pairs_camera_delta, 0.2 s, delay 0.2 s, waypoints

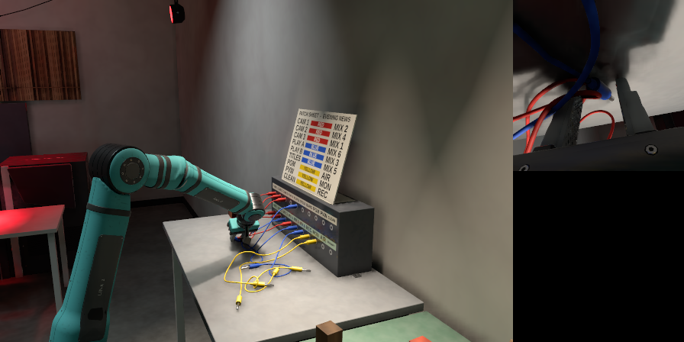R -75 263 1626, -26 60 75, -92 8 -38, 36. Camera 604, -1 -98 -20

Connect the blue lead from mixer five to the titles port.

position x=+0 y=+2 z=+0 rotation rx=-0.5 ry=+0.3 rz=-0.2 grip=-36
